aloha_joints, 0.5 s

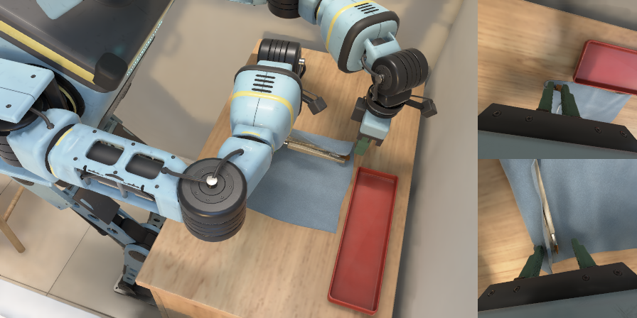R joints 118 12 -87 103 85 -93 94, 441 15 37, 5 0 -100, -7 -100 0, 55. L joints 123 1 -94 48 -81 94 42, 617 26 50, -10 1 -99, -8 -100 0, 16. Torso joints 362. Base. Camera 537 -609 771, -17 58 -79, 96 27 -1
[2.153, 0.014, -1.637, 0.831, -1.421, 1.635, 0.741, 0.15, 2.053, 0.209, -1.512, 1.793, 1.486, -1.629, 1.649, 0.50, 0.362, 0.000, 0.000, 0.000]

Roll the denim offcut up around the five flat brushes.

[2.174, 0.023, -1.629, 0.862, -1.416, 1.643, 0.764, 0.18, 2.050, 0.241, -1.509, 1.824, 1.487, -1.632, 1.648, 0.50, 0.362, 0.000, 0.000, 0.000]
